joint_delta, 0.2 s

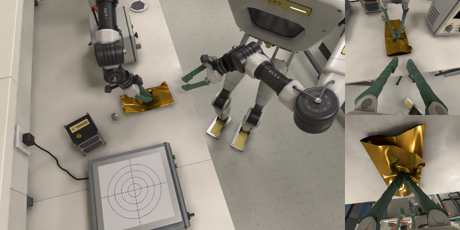R joints 127 45 -120 92 -66 29 -1, 502 -329 17, -31 27 -91, -68 -74 0, 1. L joints 108 -3 -105 118 -43 -56 126, 383 -206 69, 38 -66 -64, -87 -50 0, 26. Torso joints 432. Camera 961 98 951, -41 -27 -87, -52 85 -2

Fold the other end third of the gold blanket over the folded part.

R511504504508489505503499 L500500500501499499501500
